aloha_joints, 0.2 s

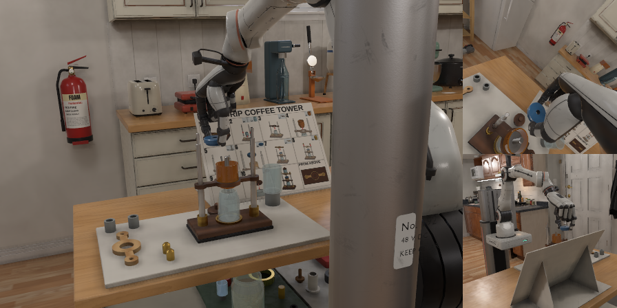R joints 3 22 82 0 47 -32, 765 8 243, 1 -1 -100, 98 18 1, 32, tips 21 30 176, 21 102 178, 9 64 89, -14 61 80, -31 59 72. Torso joints 479. Camera -254 313 466, 92 -31 -25, -33 -94 -4
[0.059, 0.379, 1.432, -0.006, 0.814, -0.566, 0.24, 0.021, 0.030, 0.176, 0.021, 0.102, 0.178, 0.009, 0.064, 0.089, -0.014, 0.061, 0.080, -0.031, 0.059, 0.072, 0.479]

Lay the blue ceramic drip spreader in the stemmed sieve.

[0.105, 0.358, 1.444, 0.142, 0.903, -0.882, 0.13, 0.022, 0.041, 0.175, 0.022, 0.090, 0.176, 0.009, 0.064, 0.089, -0.014, 0.061, 0.079, -0.030, 0.059, 0.072, 0.479]
